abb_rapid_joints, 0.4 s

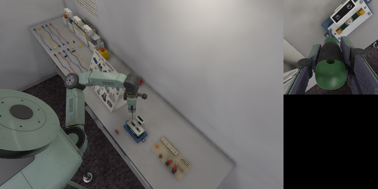R joints -57 108 62 115 61 106 -17, 601 -34 227, 0 0 -100, -76 -65 0, 30. Torso joints 612. Base. Camera 232 -424 1094, 45 39 -81, 68 -73 3
MoveAbsJ [-57.0,108.3,62.4,114.7,60.8,105.8,-17.1], vmax, fine, tool0;
g_MoveTo 30.0;
Set_torso [612.2];
Set_base [0.0,0.0,0.0];

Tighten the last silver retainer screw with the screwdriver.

MoveAbsJ [-56.9,107.9,62.4,114.8,61.1,106.0,34.0], vmax, fine, tool0;
g_MoveTo 0.3;
Set_base [0.1,0.1,0.0];
